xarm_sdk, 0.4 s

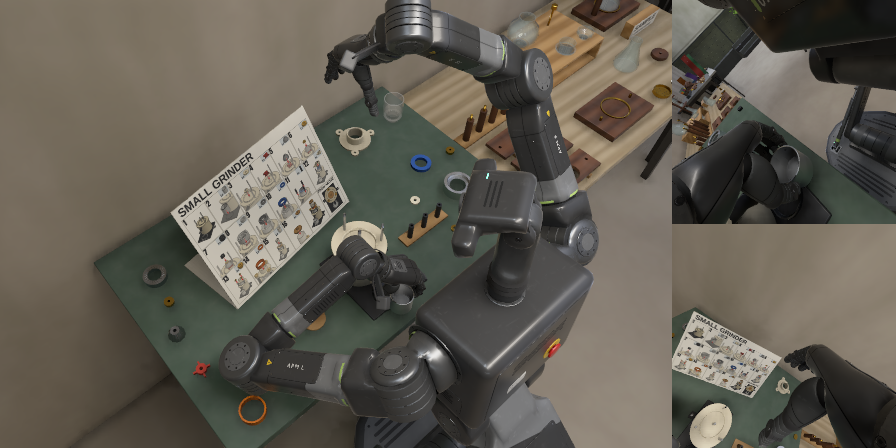R 438 -10 1340, 0 0 -100, 100 0 0, 96, tips 15 -12 123, 21 106 124, 4 106 125, -13 107 122, -28 104 102. L 241 2 864, 0 0 -100, 39 92 0, 49, tips 15 -15 124, 21 -80 125, 4 -79 125, -12 -74 122, -27 -76 109. Base. Camera -160 529 2078, 44 -37 -82, -65 -76 -1
right.set_servo_cartesian([437.8, -9.9, 1340.4, -179.8, -0.2, 90.2])
right.set_gripper_position(850)
right.move_thumb(15.0, -12.0, 123.1)
right.move_index(21.1, 105.6, 124.2)
right.move_middle(4.0, 106.2, 125.3)
right.move_ring(-12.5, 106.7, 121.6)
right.move_little(-28.2, 104.4, 102.2)
left.set_servo_cartesian([240.8, 2.4, 864.4, -180.0, 0.1, 156.7])
left.set_gripper_position(435)
left.move_thumb(15.1, -15.5, 124.3)
left.move_index(20.9, -80.1, 125.4)
left.move_middle(3.7, -79.2, 125.1)
left.move_ring(-12.3, -73.6, 121.7)
left.move_little(-27.3, -75.8, 108.9)
base.move(0.0, 0.0, 0.0)

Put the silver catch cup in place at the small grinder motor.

right.set_servo_cartesian([437.8, -9.9, 1340.4, -179.8, -0.1, 90.2])
left.set_servo_cartesian([276.2, 4.6, 864.4, -180.6, -0.3, 156.7])
left.set_gripper_position(303)
left.move_thumb(16.0, -30.3, 122.3)
left.move_index(21.0, -71.3, 124.5)
left.move_middle(3.9, -74.2, 124.1)
left.move_ring(-12.4, -73.9, 121.7)
left.move_little(-27.3, -75.6, 108.9)
base.move(0.1, 0.1, 0.0)
